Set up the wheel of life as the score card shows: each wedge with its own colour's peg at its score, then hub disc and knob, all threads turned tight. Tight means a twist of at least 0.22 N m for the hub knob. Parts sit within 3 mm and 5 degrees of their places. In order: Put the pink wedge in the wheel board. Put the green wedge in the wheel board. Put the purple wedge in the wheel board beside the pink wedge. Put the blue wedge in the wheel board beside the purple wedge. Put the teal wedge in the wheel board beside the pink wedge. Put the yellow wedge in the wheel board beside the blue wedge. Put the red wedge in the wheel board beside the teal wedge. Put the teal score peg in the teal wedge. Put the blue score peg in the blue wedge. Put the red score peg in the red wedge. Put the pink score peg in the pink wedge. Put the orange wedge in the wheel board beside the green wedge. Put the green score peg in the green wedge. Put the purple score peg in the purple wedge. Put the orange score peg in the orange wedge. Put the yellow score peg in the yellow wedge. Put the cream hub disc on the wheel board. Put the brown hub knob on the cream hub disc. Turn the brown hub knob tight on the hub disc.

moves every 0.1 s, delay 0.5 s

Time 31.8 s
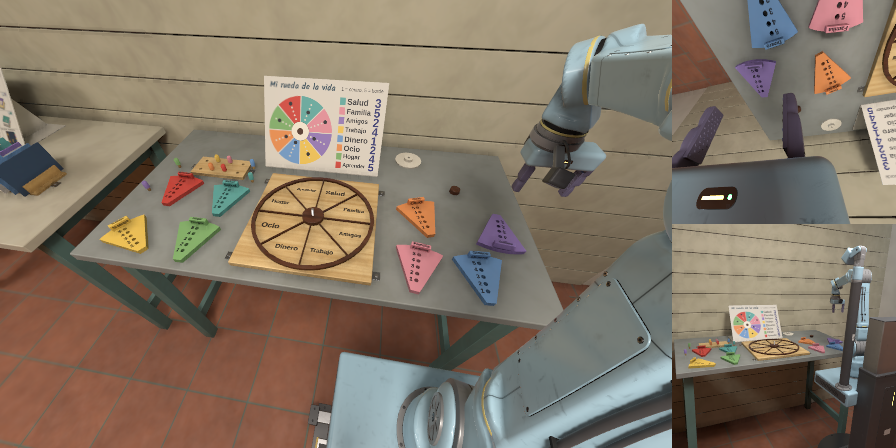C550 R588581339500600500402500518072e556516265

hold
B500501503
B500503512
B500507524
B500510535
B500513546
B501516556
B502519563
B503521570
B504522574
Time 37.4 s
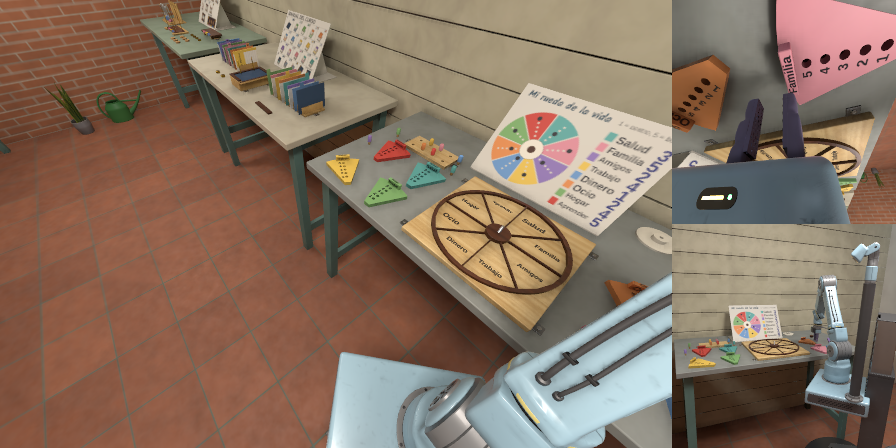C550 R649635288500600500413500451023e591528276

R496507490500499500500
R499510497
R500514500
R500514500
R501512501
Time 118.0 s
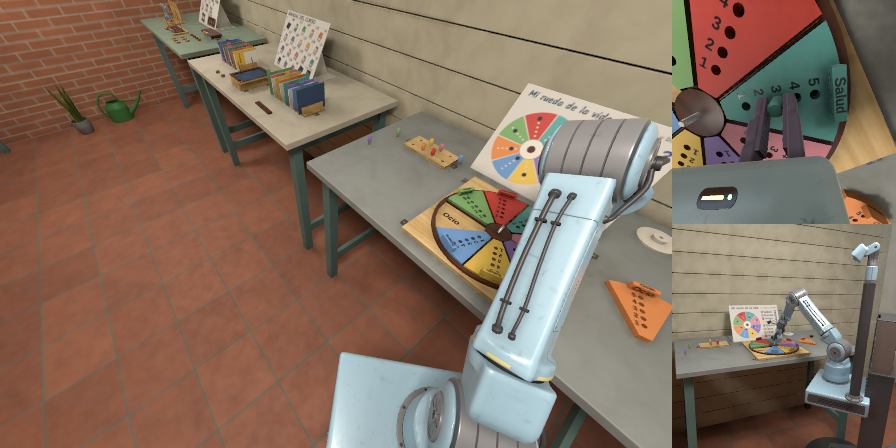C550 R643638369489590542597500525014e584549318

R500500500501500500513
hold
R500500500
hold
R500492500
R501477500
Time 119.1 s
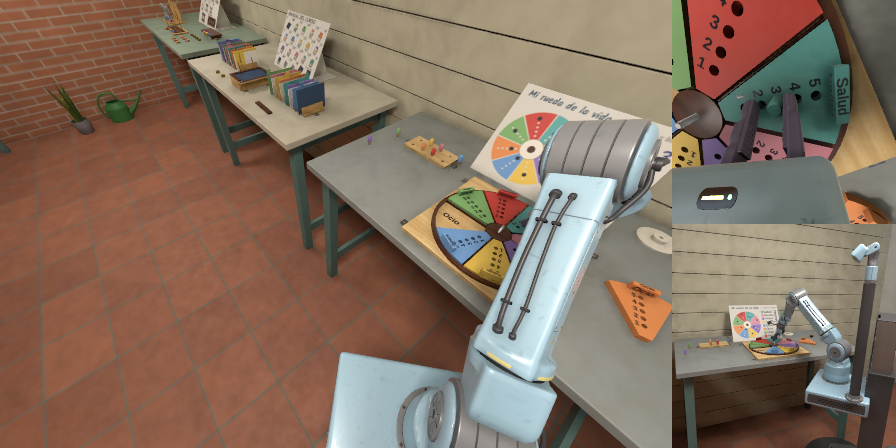C550 R643638369489590543597500525027e584549317

R486500553506509501500
R485500553507511500500
R484501554508512501500
R485501554509512500500
R486501553509512500500
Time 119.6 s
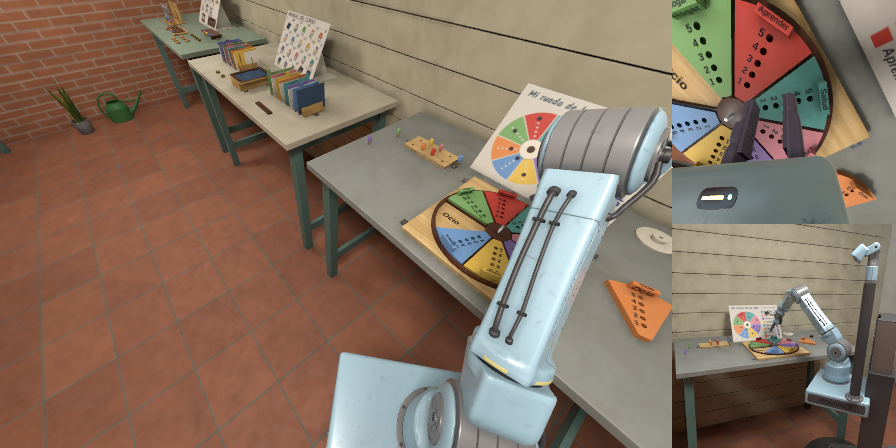C550 R641620377491589546598499521027e579545316

R485501553508512499500
R486502553508512499500
R485504553509512499500
R486508553508511498500
R487514549507510498500
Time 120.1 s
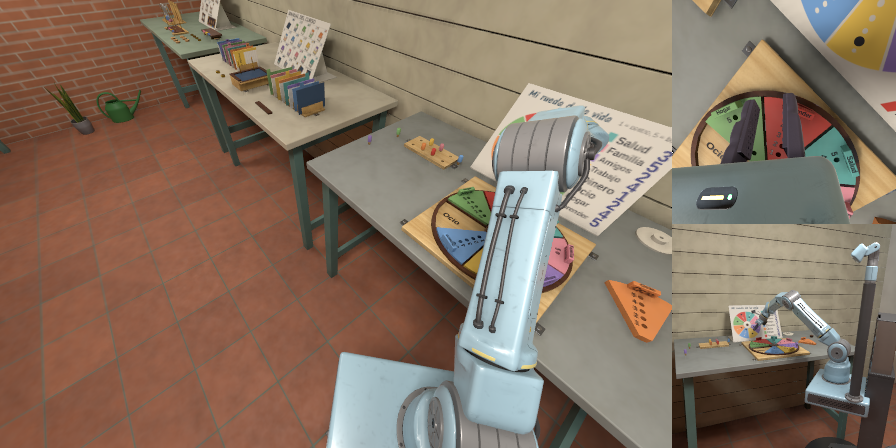C550 R633620406500582557600500501027e572555327

R489521542506509498500
R492525531505507498500
R495527519504505499500
R498521508503503499500
R500510502
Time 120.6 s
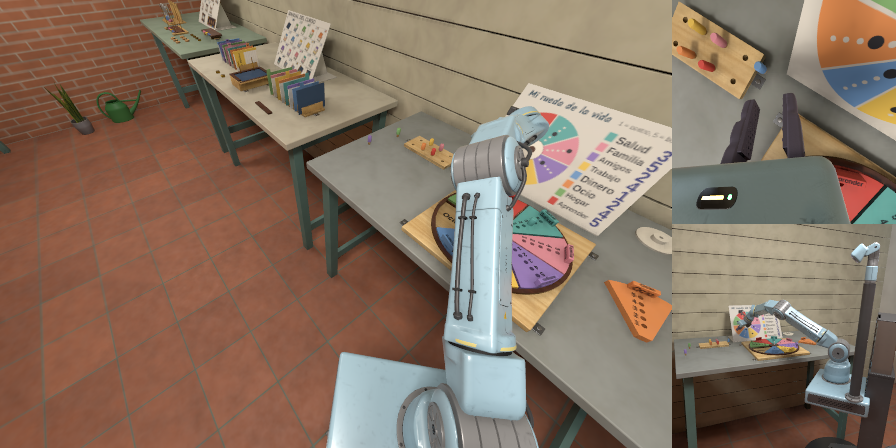C550 R626621435515573567598500479027e565571339

hold
hold
hold
R501508500
R501515500
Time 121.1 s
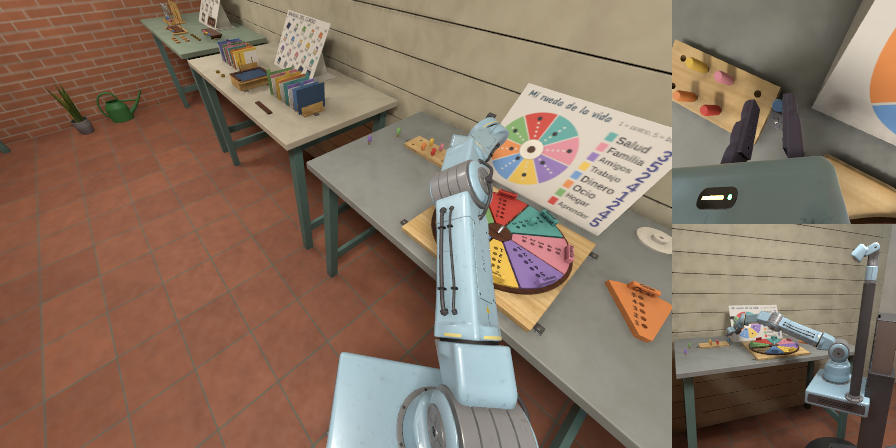C550 R622633449524567570595499468027e564588346

R500518500
R499515500e497509503
R498513501
R498509501
R498504500
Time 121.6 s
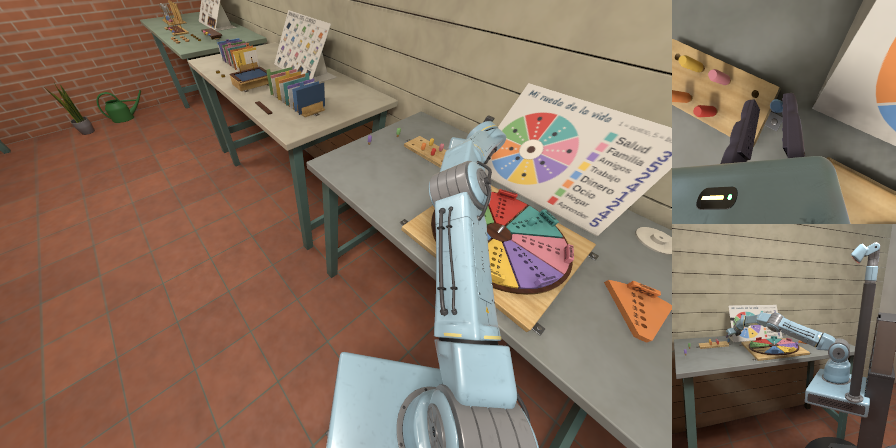C550 R622636449524567570595499468027e564588347

R499502500
hold
hold
R500500500500500500473
hold
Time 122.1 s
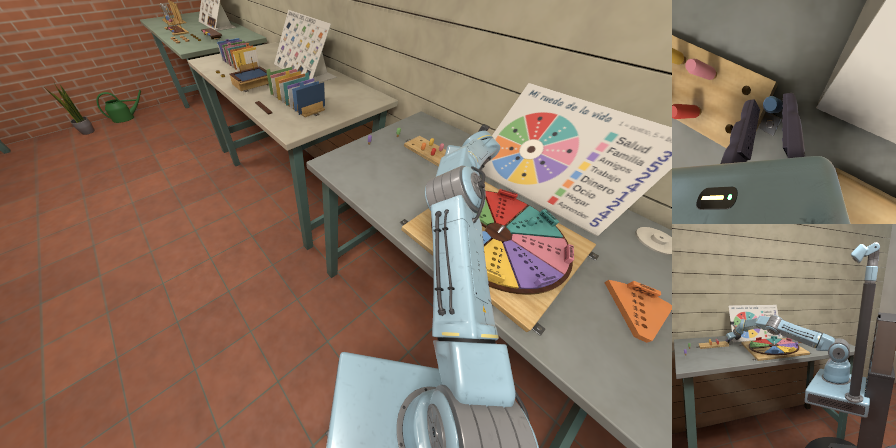C550 R621643450524567570595499468027e563592348

hold
hold
R500500500
hold
R500497500
R500484498
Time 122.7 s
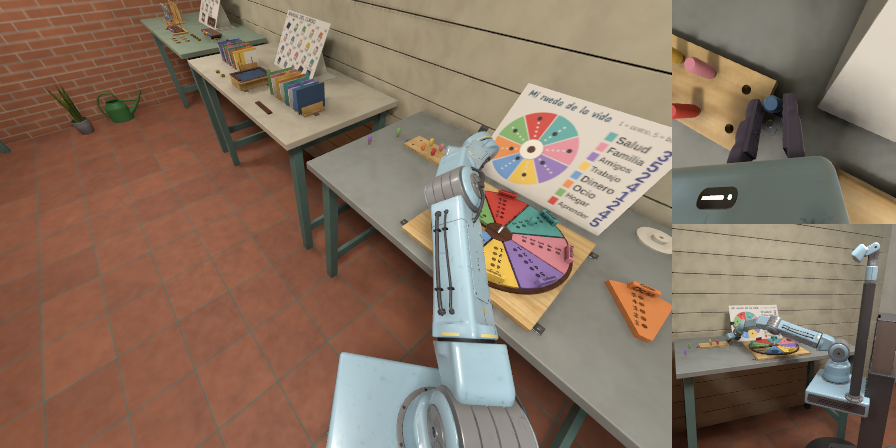C550 R621643450524567570595499468018e563592348

R499471494
R497468482500499501500
R494472469500497501500
R493480459500496500500
R491489454500496500500
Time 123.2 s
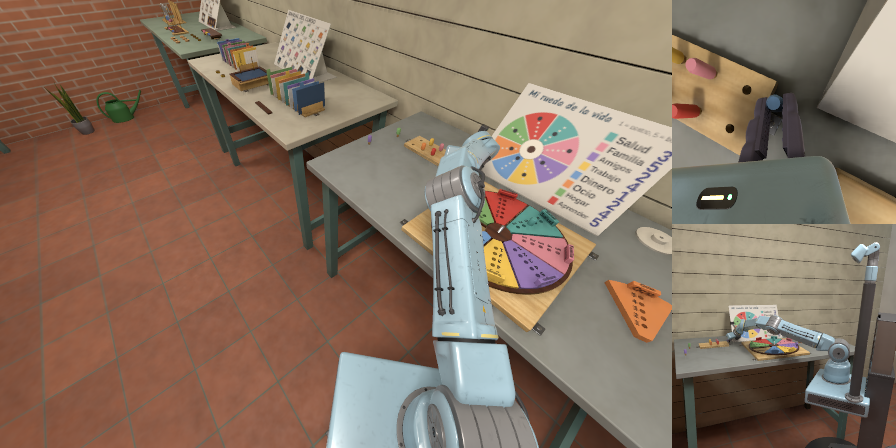C550 R621642450524567570595499468014e563592348

R490495450499496500500e494451471
R489498447499496500500e496456470
R489500446499495501500e499461470
R490501445499495501500e499466471
R490501446500495500500
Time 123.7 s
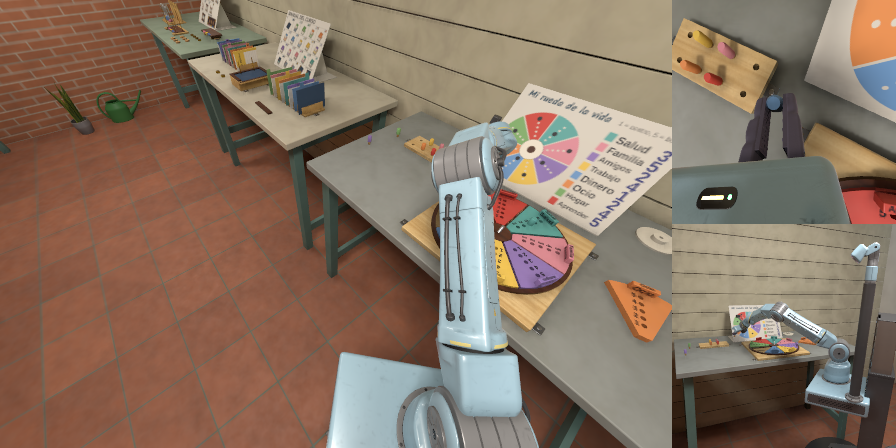C550 R619628435521566572596500472014e558571340

R490501446500495500500
R491501445499495500500
R491501445499495500500
R490501445500495501500
R491501445500496501500
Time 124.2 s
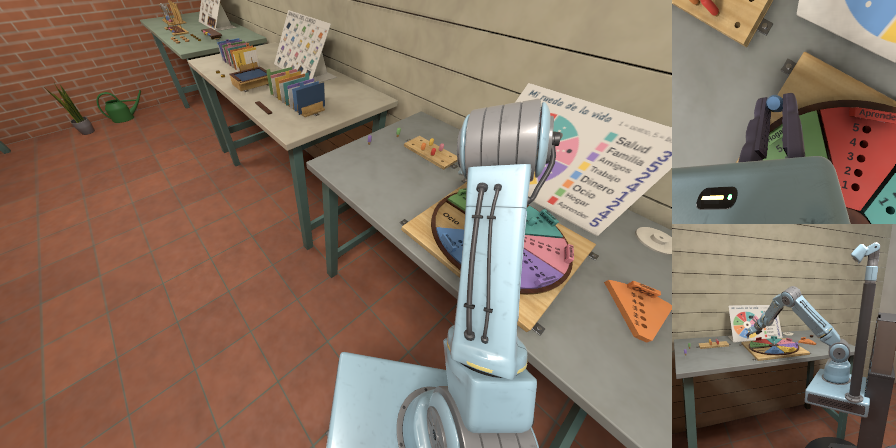C550 R612626406515567573598500481014e556547324

R492501447499496500500
R491501449499497500500
R493506461500498500500
R497515479
R500518494
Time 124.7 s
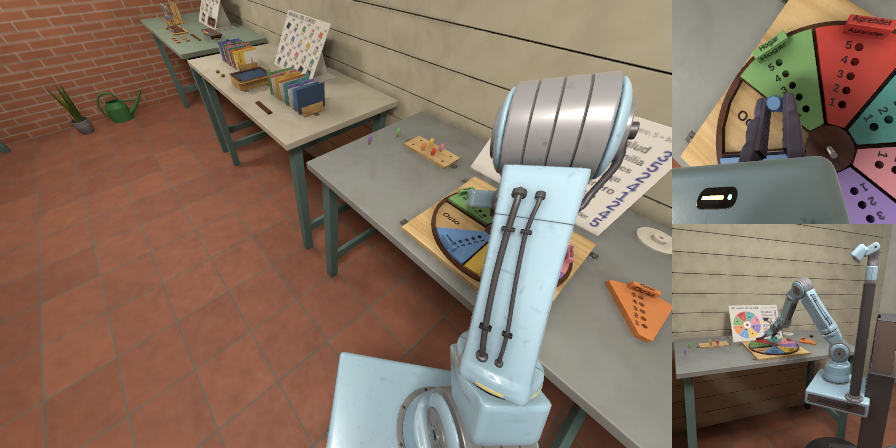C550 R606627377508567574599500490014e556534309

R501510499
hold
hold
R500500500
R500501500
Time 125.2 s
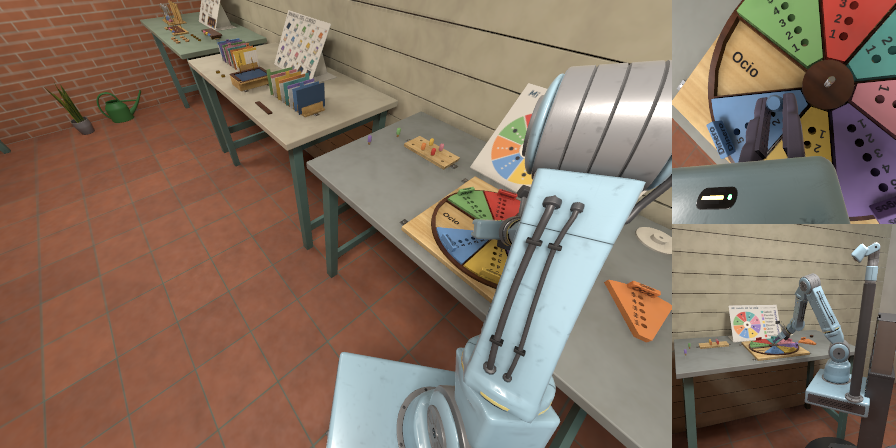C550 R603631357505567574600500494014e558528299

R500504500
R500505500
R499505500
R499506500
R500507500
R501507500
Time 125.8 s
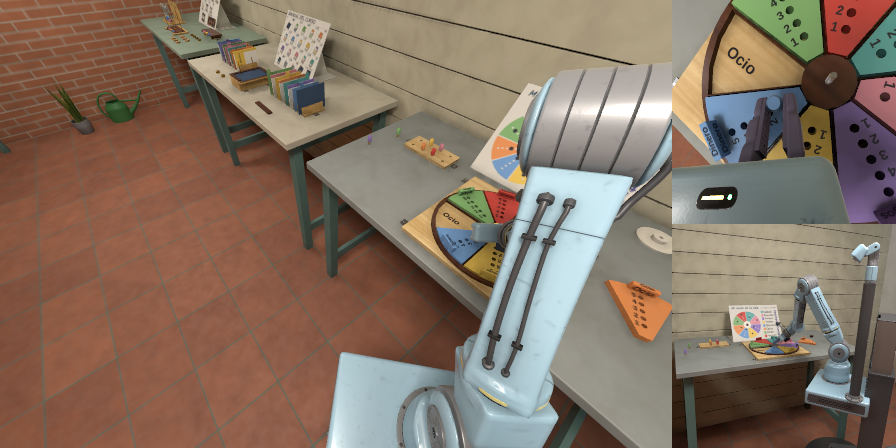C550 R603632357505567574600500494014e558530302

R500507500
R500507500
R500505499
R500502500
R500501500
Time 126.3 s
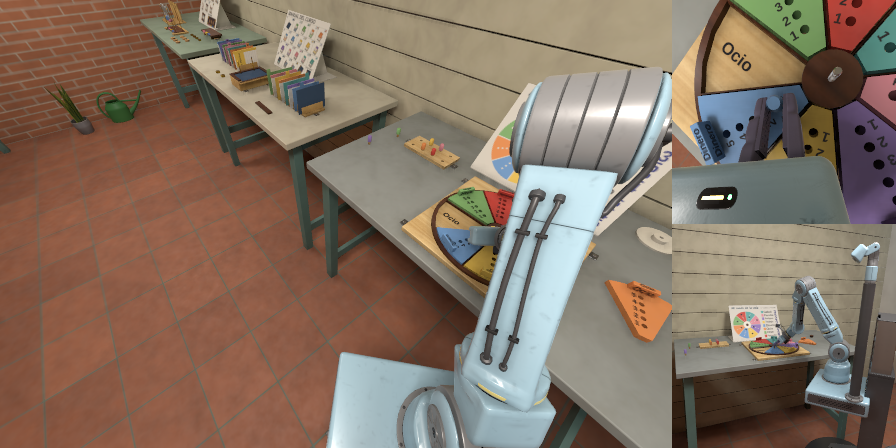C550 R603636357505567574600500494014e559532305

hold
hold
R500500500499500500513
hold
hold
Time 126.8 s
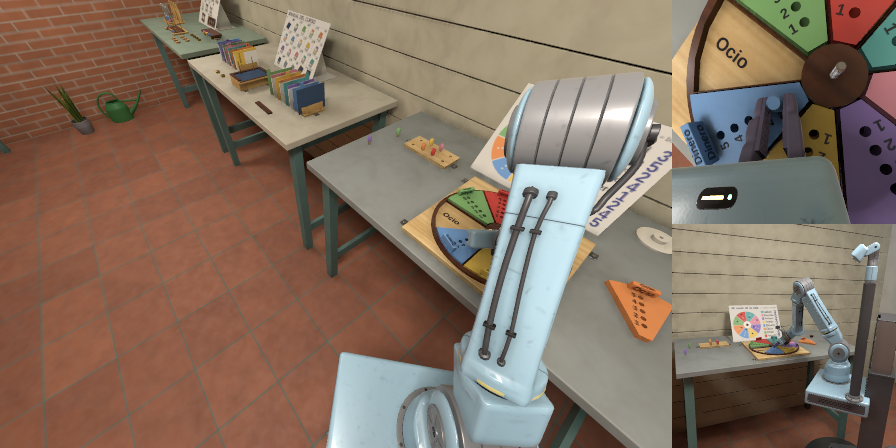C550 R603638357505567574600500494014e560534308

hold
R500497500
R500485500
R501471500
R501460502
R500458508
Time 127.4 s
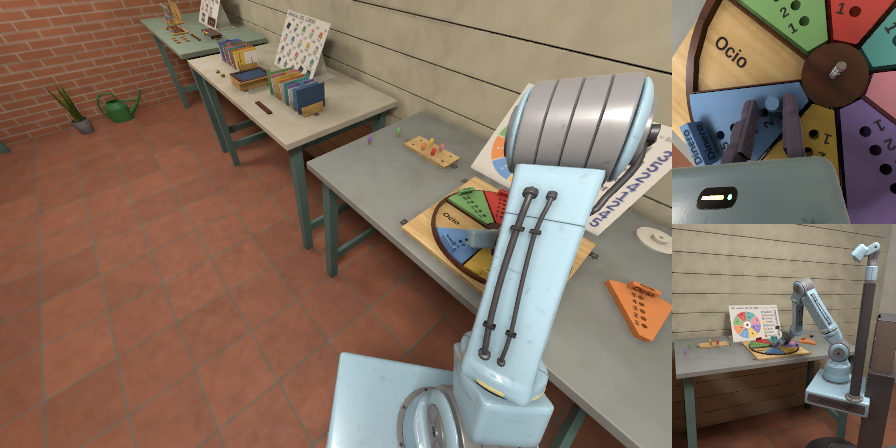C550 R603638357505567574600500494027e559534308

R498472525501501500500
R498489544502503500500
R497499553502504500500
R497499552503503500500
R497499552504504500500
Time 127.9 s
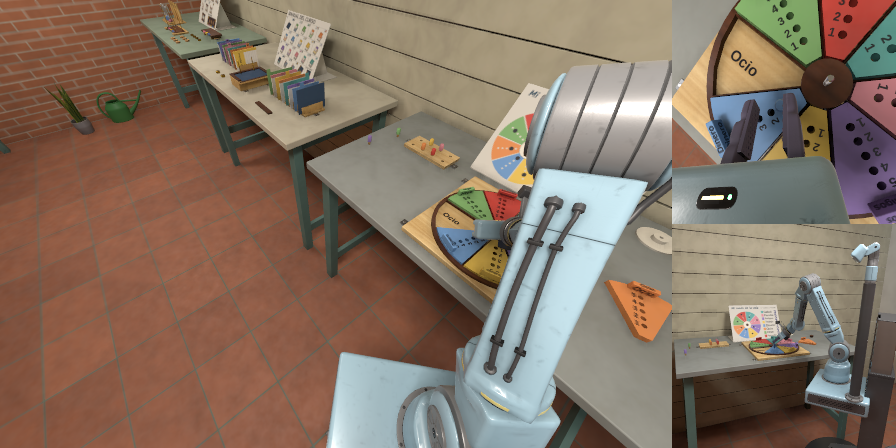C550 R603627357505567574600500494027e557527296

R498501553504504499500
R497501553503504499500
R497501553503504499500
R497500552504505499500
R497500553504505499500e492526529
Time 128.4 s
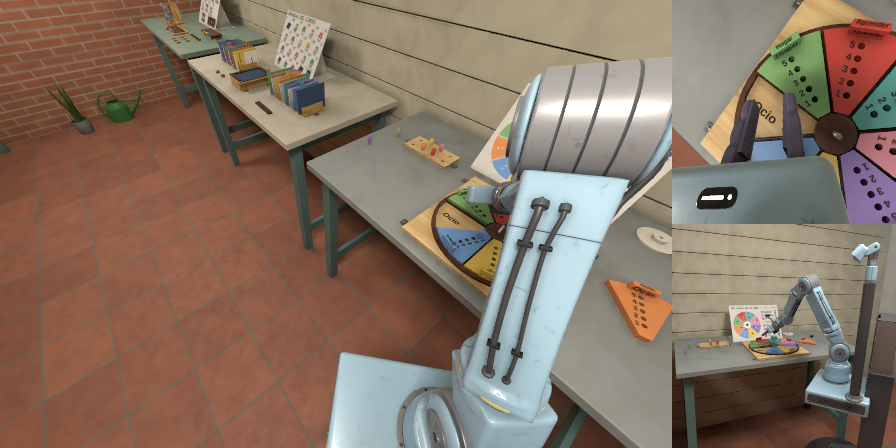C550 R602619379508565576599500489027e554529302

R497500553504505499500e495527528
R498501553504504499500e500528527
R498501552504504499500
R498502551503504499500
R498503545503504499500e511529521
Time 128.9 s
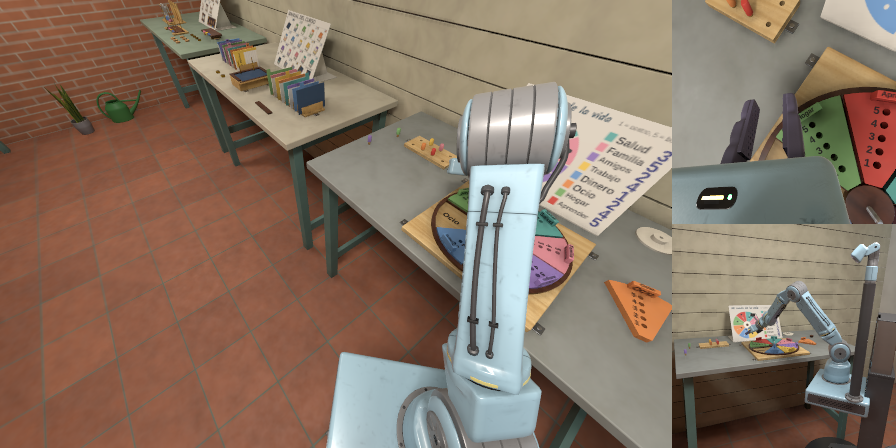C550 R601619407515560578598500481027e550541317

R500505538503503499500e502532521
R499508535502502500500e491538523
R499514536502502500500e489547526
R498521536502503499500e492553525
R498525525e498542518
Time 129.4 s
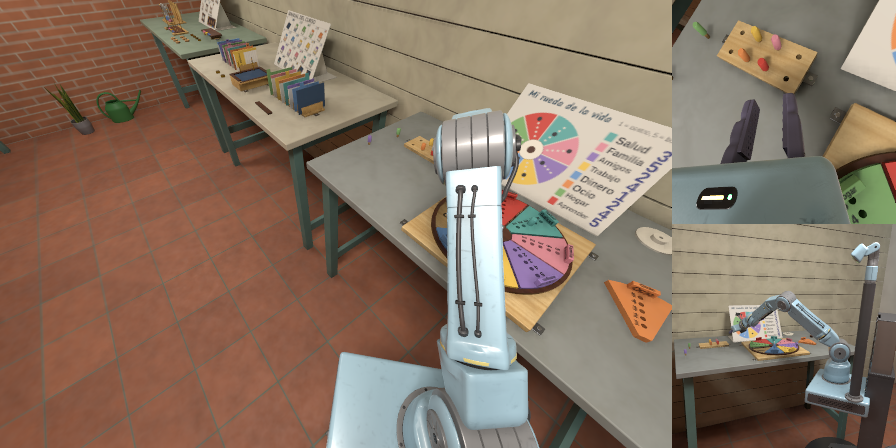C550 R600620436523555580596500473027e552555331

R499524513501501499500e502527511
R501514505
hold
hold
hold
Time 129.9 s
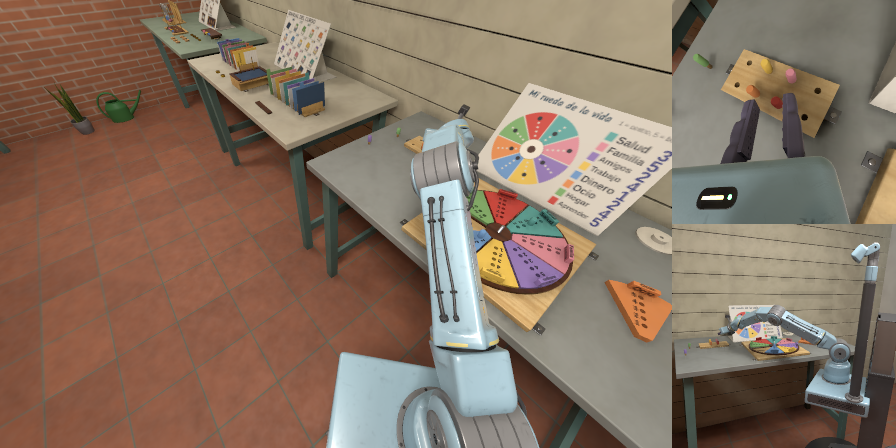C550 R599626456528551581595500468027e549577344

hold
hold
R499508500
R499515500501500500500
R499517500
R500514500
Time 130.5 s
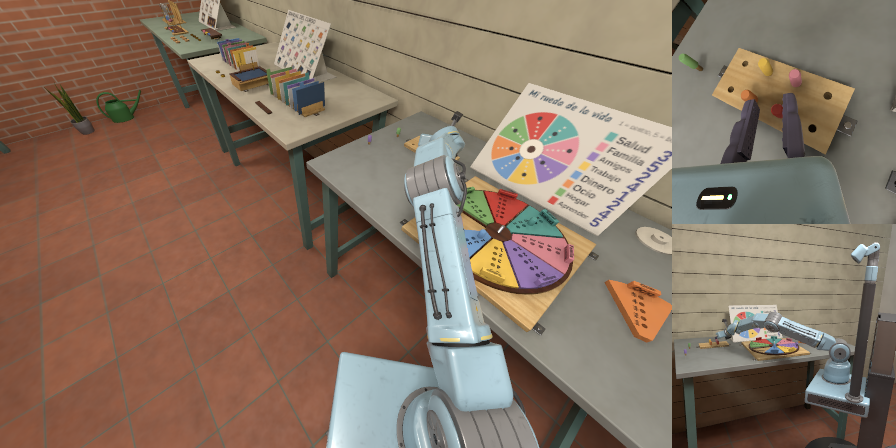C550 R599632459529550581594499467027e549585346

R498512501
R498510501
hold
R499501500
hold
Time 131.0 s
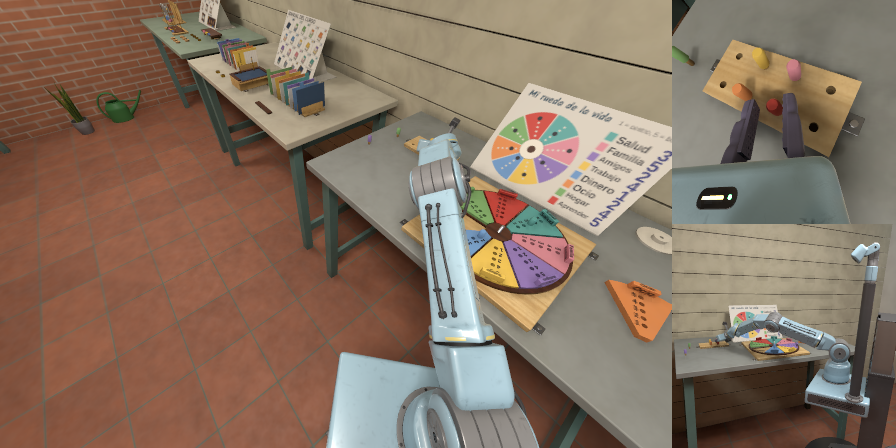C550 R598638459529550582594500467027e551585347

hold
R500500500500500500473
hold
hold
hold
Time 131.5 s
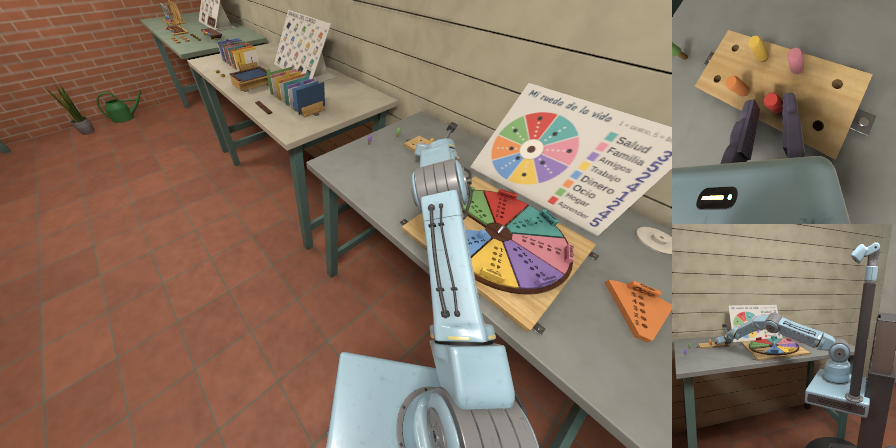C550 R598641459529550582594500467027e553587347

hold
hold
R501498500
R502485499
R503471496
R510464485500502500500
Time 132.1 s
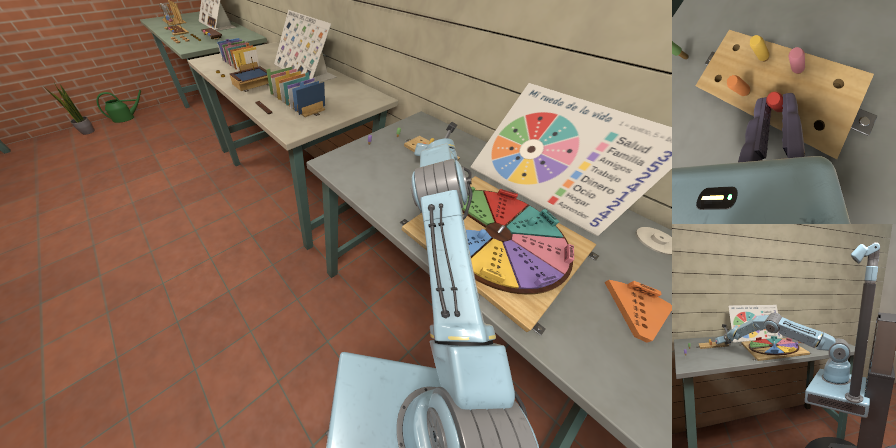C550 R598641459529550582594500467014e553587347

R514468475500503500500
R516478471e506461483
R514490474499502500500e495477489
R512496477499502500500
R513495476500502500500
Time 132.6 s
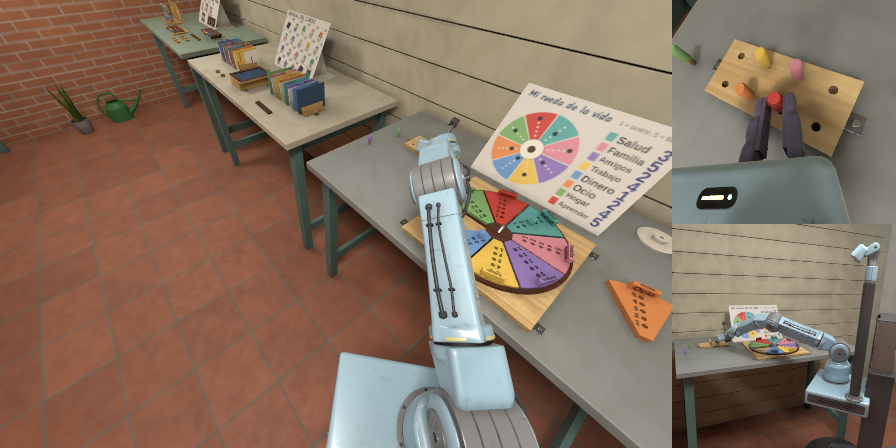C550 R598635459529550582594500467014e551584346

R519496467500503500500
R524498459500504500500
R527498454500504500500
R528500453500504500500
R528501454500504500500
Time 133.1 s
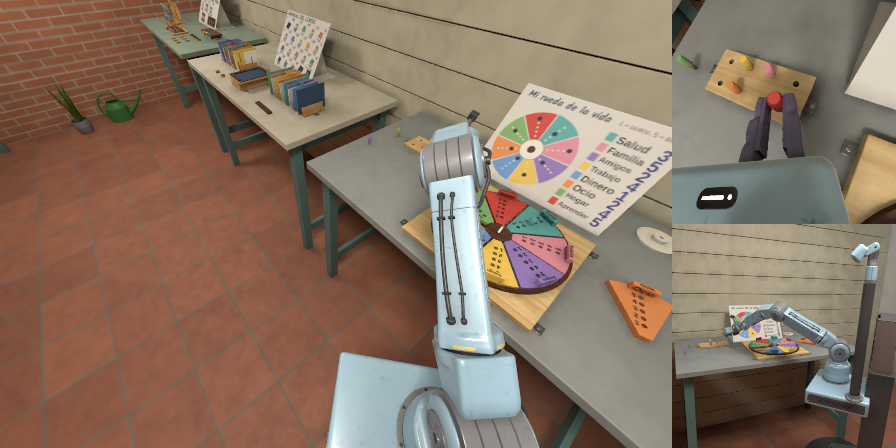C550 R606625445532550580593500463014e550568339

R527501454500504500500
R527502454500504500500
R527503454500504500500
R525507458499503500500
R522512463499503500500
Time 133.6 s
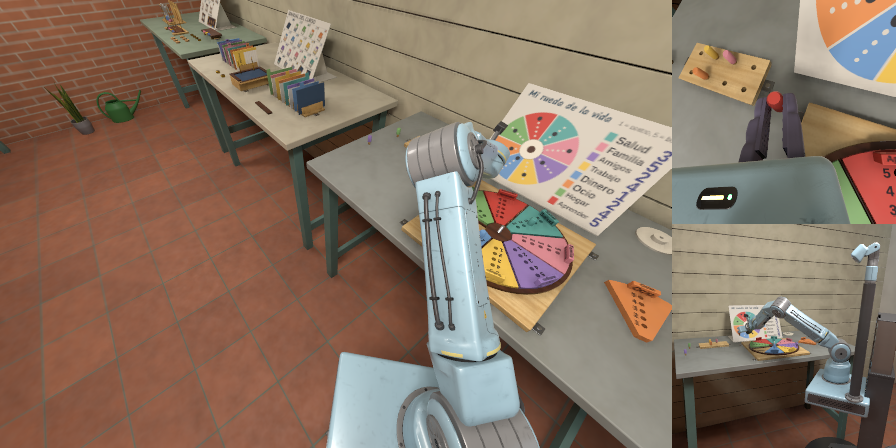C550 R618623423537550578590500457014e543562335

R515518475
R508520486500501500500
R503514495500501500500
hold
R500500500
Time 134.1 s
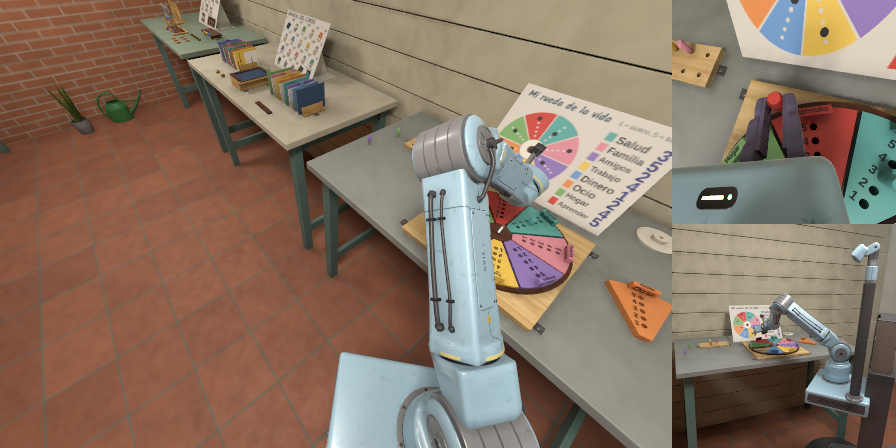C550 R632624399542550576587500451014e546557332

hold
hold
R499503499501500499500
R498505499502500498500
hold
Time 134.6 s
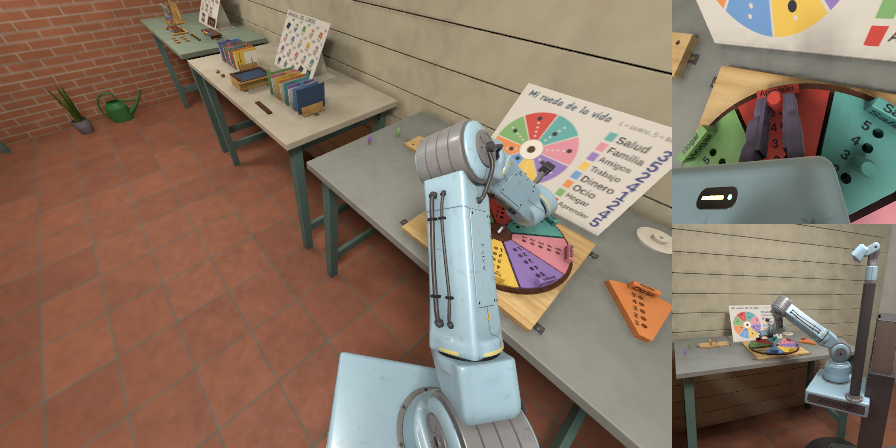C550 R636632391544550575586500449014e548561335

R500502500
R500504500
R499507500
R500508500
R500508500
R500506500
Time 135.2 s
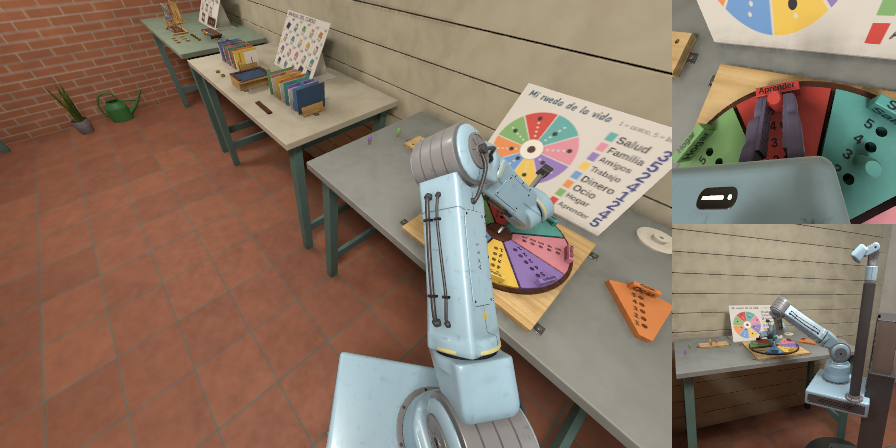C550 R636633391545548575586499449014e546563336

R500503500
hold
R500500500
hold
hold
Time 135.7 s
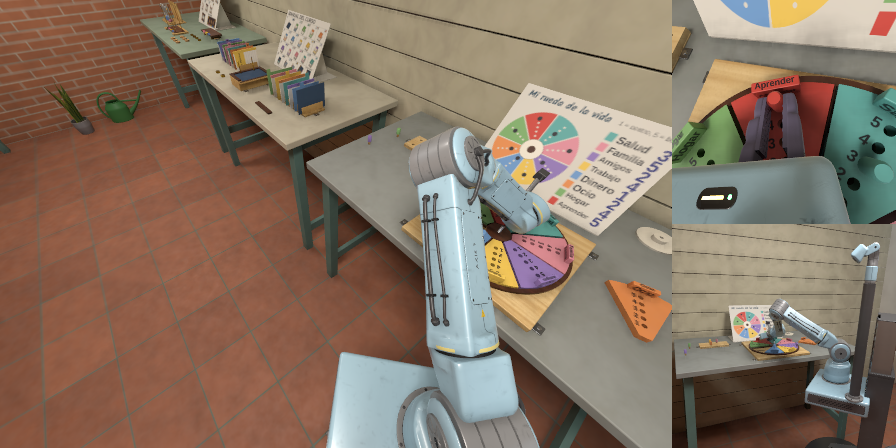C550 R636636391545548575586499449014e546565338

R500500500500500500510
R500500500500500500509
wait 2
R500498500e498500500
R501485500e498490494
R500470499e500477486
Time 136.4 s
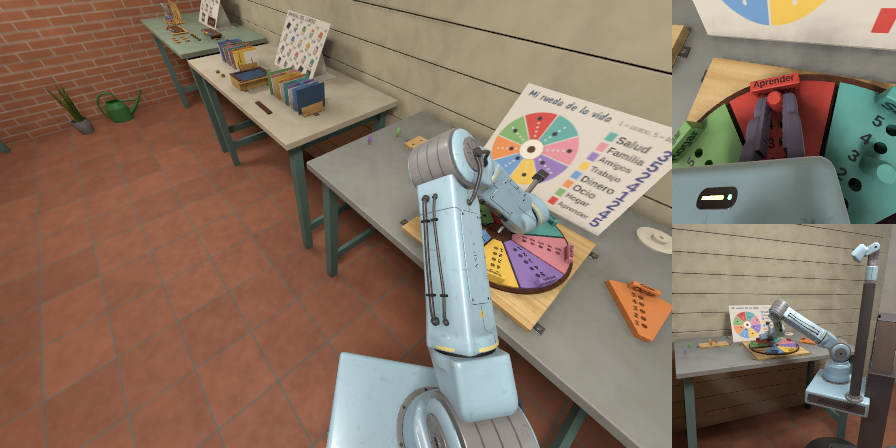C550 R636637391545548575586499449014e547566338

R500458498e500466478
R498452497e500462472
R497449494e499460467
R495450489e498461463
R490452482e495461458
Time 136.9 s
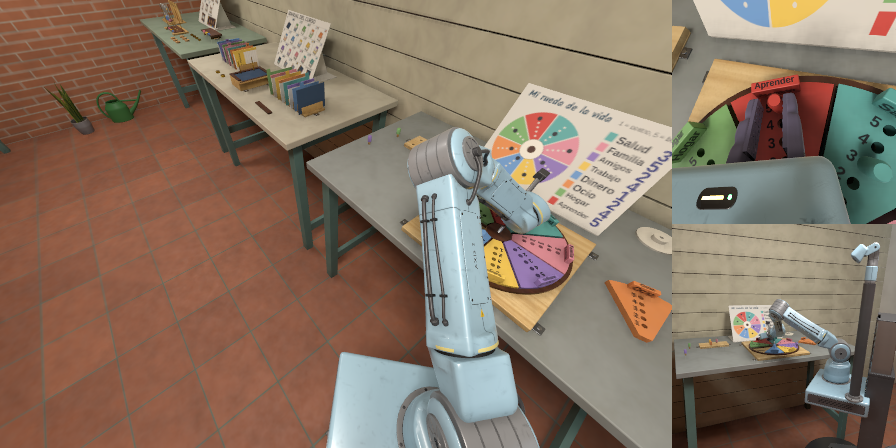C550 R636634391545548575586499449023e546565337

R486459475e493462455
R483470469e491467457
R482483466e489474461
R484495471e490485473
R488504479e492493486
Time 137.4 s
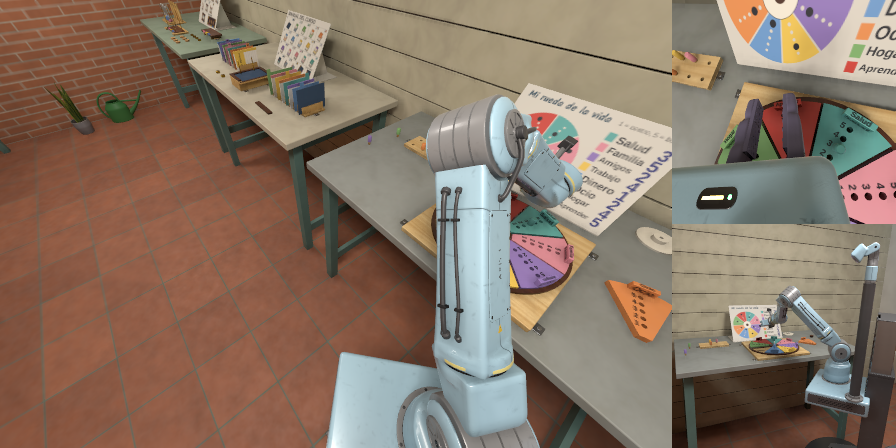C550 R635609388545548575586499449023e545544321

R494506490e495498496
Re498500500
R500501500
hold
hold
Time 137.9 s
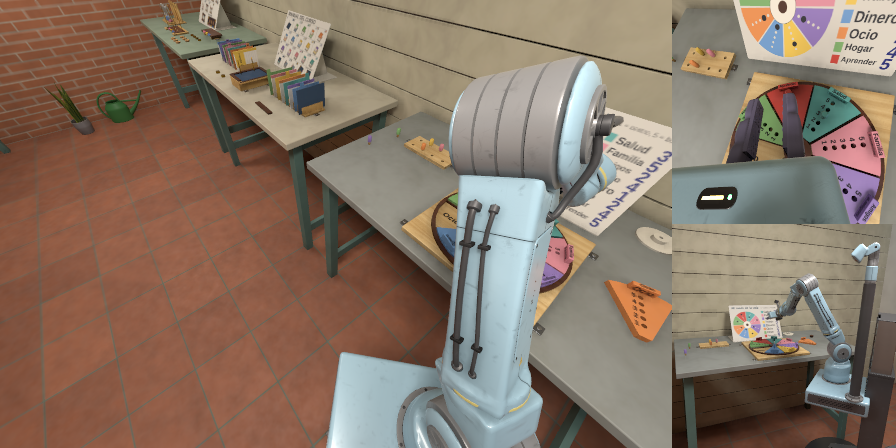C550 R626595372545548576586499449023e541529300

R500500501
R499501502499499500500
R497501504499497500500
R496501505499496500500
R495502506498495499500
R494503508497493499500
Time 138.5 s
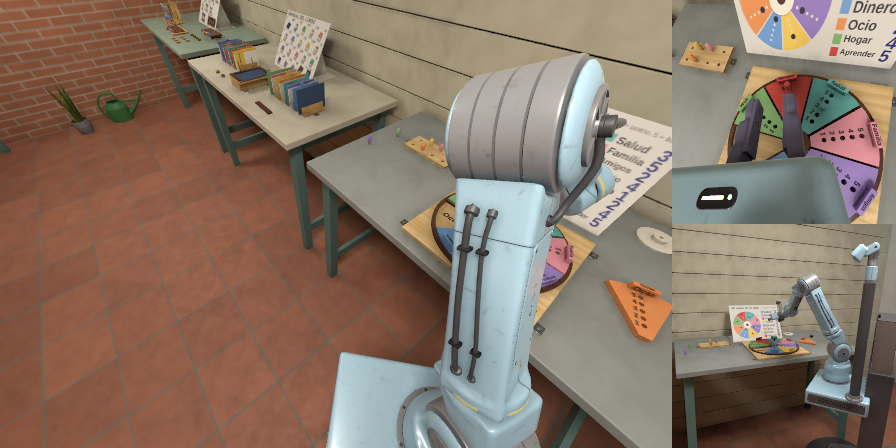C550 R624596369545548575586499449023e539528299

R493503510497491499500e504502504
R492504511497490499500e504502505
R489505512496489498500
R489505511496489498500
R487506511495488499500
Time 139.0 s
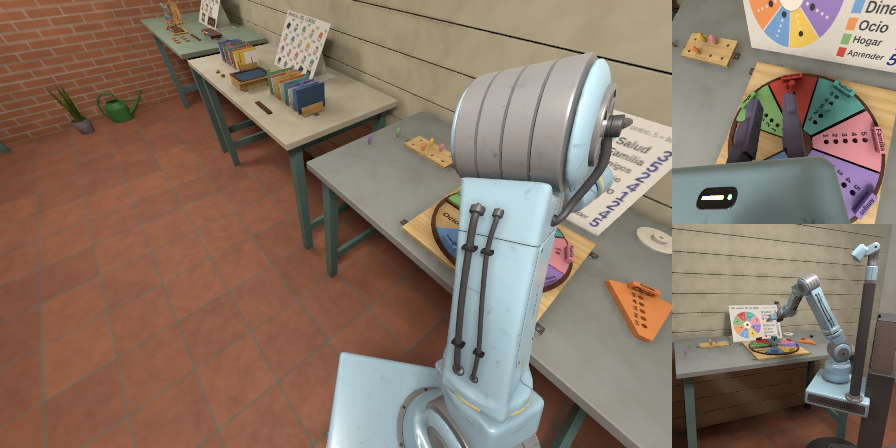C550 R622597372540550577589497455023e540528299

R487506511494486499500
R486506511494485499500
R485507510494484498500e511501502
R484508509494484498500e512500501
R485507507493484498500e512500501
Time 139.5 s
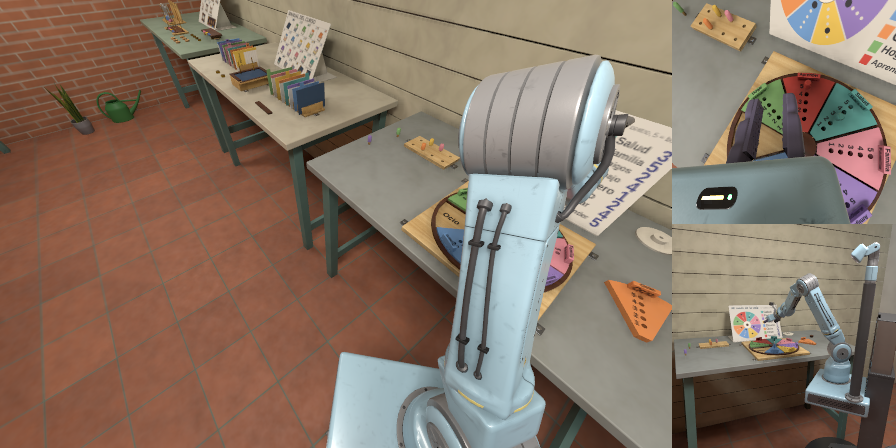C550 R617600378526554580596492474023e543529301

R485507505492483498500e512501502
R485507503492483498500e512501502
R486507501492483498500e513502502
R488507499492483498500e513502501
R490506497492483498500e514502501
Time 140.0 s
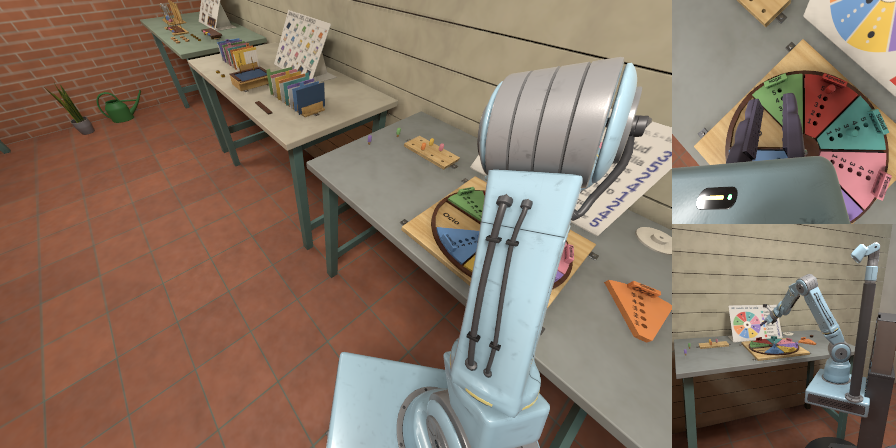C550 R609604384505563577599487504023e548530302

R492505496491483497500e514501501
R494504495491483496500e513501501
R496503493491484496500e513502500
R499502491491485496500e513502499
R502501490491486496500e513501499
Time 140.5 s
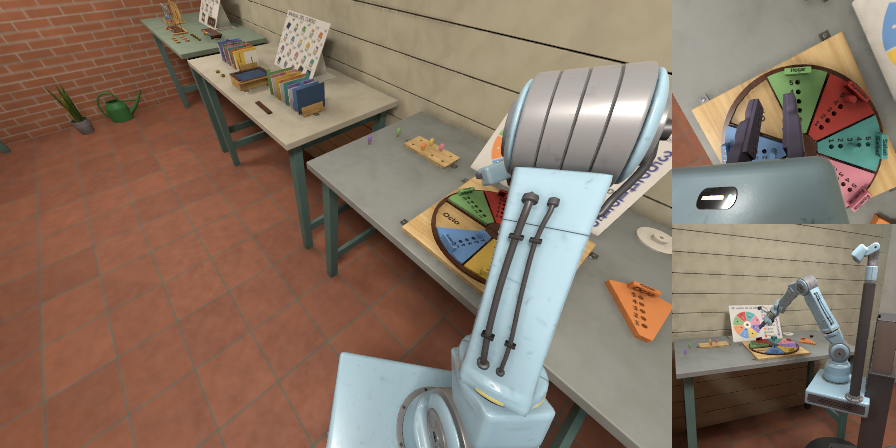C550 R601607384485575565592487537023e555530303

R504501490491487495500e513501499
R506500490491487494500e513501498
R509498489492488494500e512501498
R511497489492489494500e511501498
R512496490492490493500e511501497
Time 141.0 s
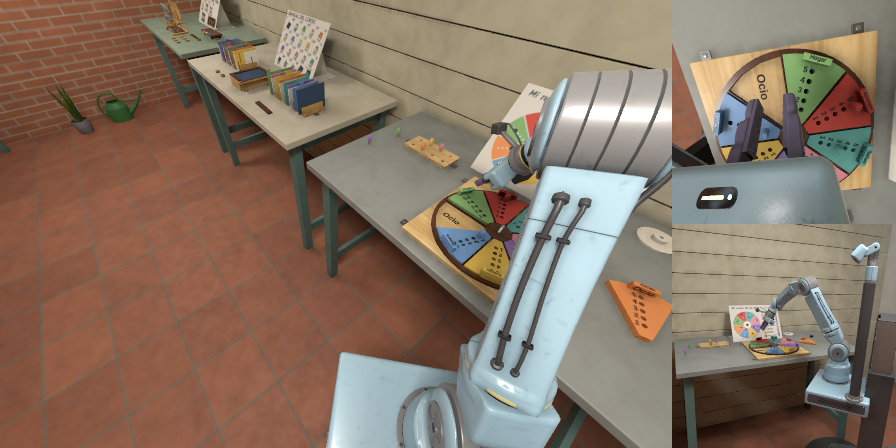C550 R599609381474585545575489565023e562531303

R514495490493492493500e510500497
R515494490493493493500e509500497
R515493491493493493500e509501497
R515493492494494493500e509501497
R515493492495495493500e508500497
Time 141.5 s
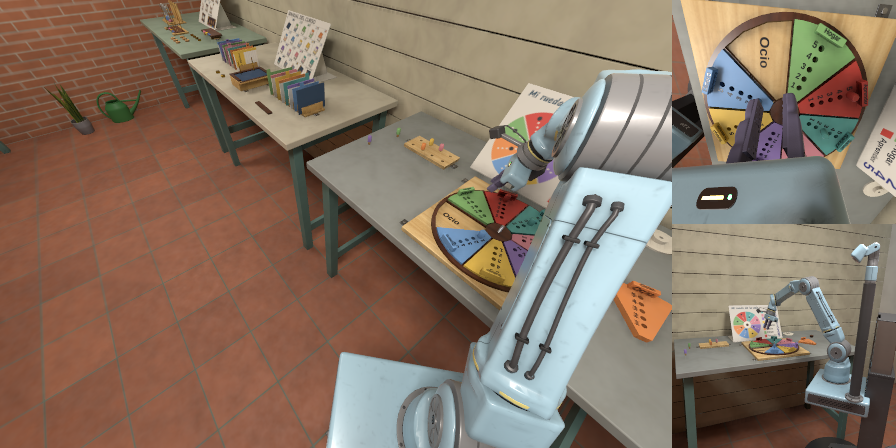C550 R604608375476594525558494581023e569531301

R514493493495495494500e507500497
R513493494496496494500e506500497
R513493494496497494500e505500497
R512493494497498495500e505500498
R510495496497498496500e504500498
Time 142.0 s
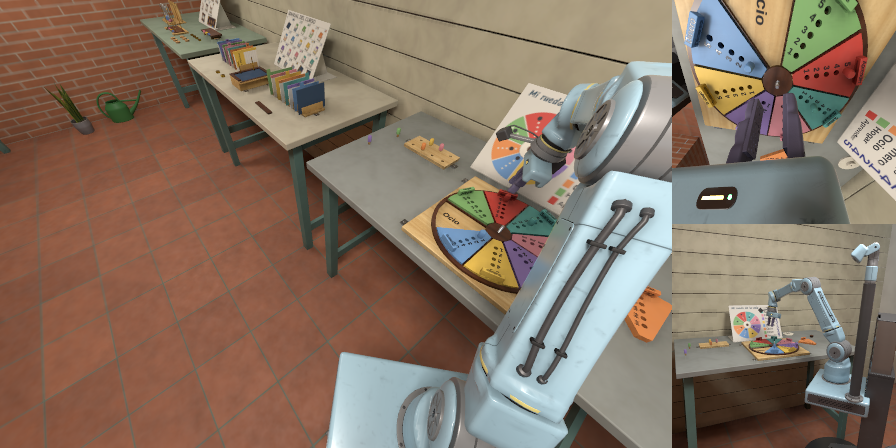C550 R612605370486598510546497589023e574531300

R509495497498499496500e504501499
R507496498498499497500e503501499
R504497498
R502498499499499499500
R501499499500500499500
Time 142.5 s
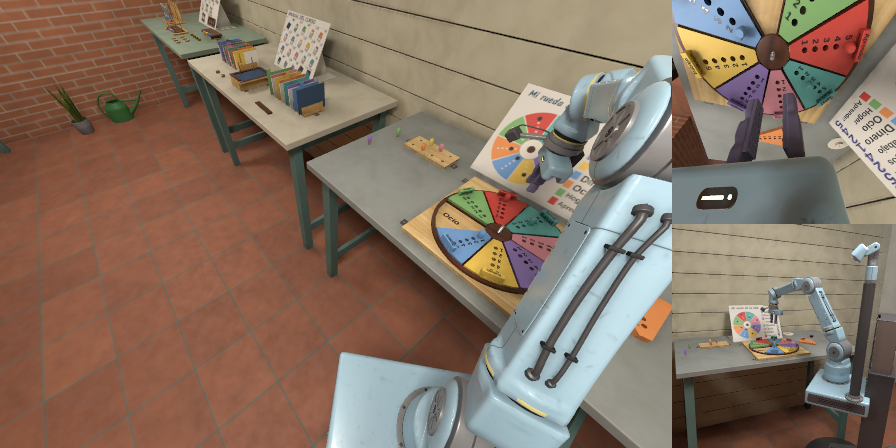C550 R619601366496600503540499592023e577531298

hold
hold
hold
R498494514501503502504
R496489529502507505500
